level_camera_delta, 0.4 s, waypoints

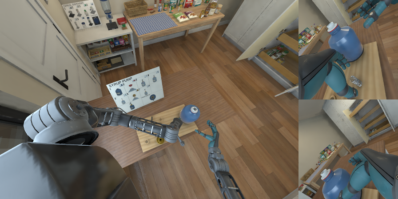R 364 684 133, -51 27 82, 85 0 53, 96, tips 15 -12 123, 21 106 124, 4 106 125, -13 107 122. L 195 761 145, -1 100 0, -62 0 -78, 66, tips 15 -7 124, 23 -88 126, 6 -88 125, -10 -40 66. Base. Camera 1668, 0 90 44, 100 0 0

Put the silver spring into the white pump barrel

R500500500t500500500i500500500 L500521499500500500479t500492500i500507499m500508500r500500500 B500500500
